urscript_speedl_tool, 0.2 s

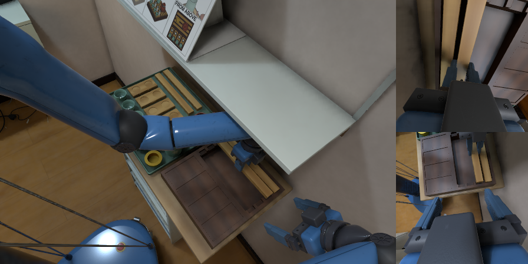R 241 614 181, -38 76 52, 80 0 59, 94. L 177 718 374, 0 100 0, -80 0 -60, 23. Base. Camera 778, 4 83 56, 100 -5 0

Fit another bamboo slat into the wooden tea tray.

speedl(in_tool([0.000, 0.000, 0.000, 0.00, 0.00, 0.00]), a=5) # right
rq_move(0) # right
speedl(in_tool([0.010, -0.001, 0.017, 0.00, 0.00, 0.00]), a=5) # left
rq_move(204) # left
set_base([0.000, 0.000, 0.00])
